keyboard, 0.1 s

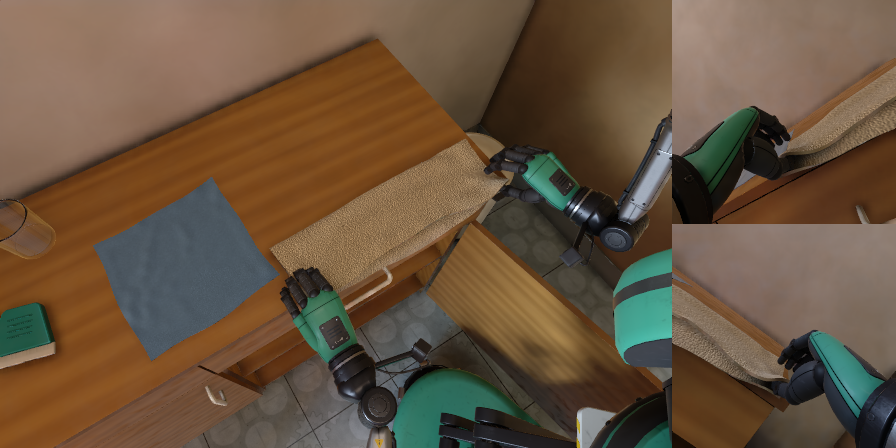R 297 687 428, -50 72 49, -50 -70 52, 25, tips 15 27 124, 21 67 125, 4 67 125, -12 67 122, -28 69 109. L -48 692 219, -40 64 66, 33 77 -55, 22, tips 15 -30 123, 21 -66 125, 4 -67 125, -13 -67 121, -28 -69 109. Camera 1518, -1 90 44, 100 1 0

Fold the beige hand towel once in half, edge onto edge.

R> r1 x1 L> r1 z11 thumb 0 1 0
